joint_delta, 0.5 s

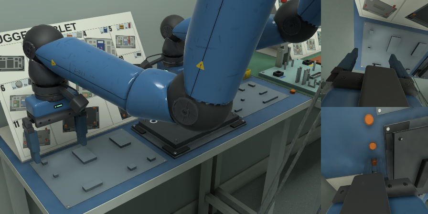R joints -19 24 62 0 -86 109, 548 -52 15, 0 0 -100, -100 0 0, 16. L joints 19 7 95 0 -102 -20, 457 349 67, 0 0 -100, -1 -100 0, 94. Torso joints 751. Base. Camera -173 591 487, 69 -57 -45, -64 -77 0

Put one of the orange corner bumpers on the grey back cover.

R494491567500441506484 B500500500
